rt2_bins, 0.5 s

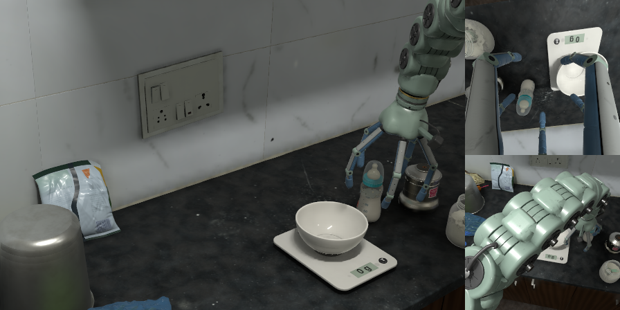R 569 -264 149, 17 2 -99, 86 48 16, 139, tips 0 -79 192, 67 -22 191, 43 59 192, -44 60 192, -68 -22 192. Camera -272 813 884, 70 -55 -46, -61 -79 4

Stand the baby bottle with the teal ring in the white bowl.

0 180 88 148 112 132 129 114 128 140 128 118 132 128 119 117 128 137 116 128 142 133 128
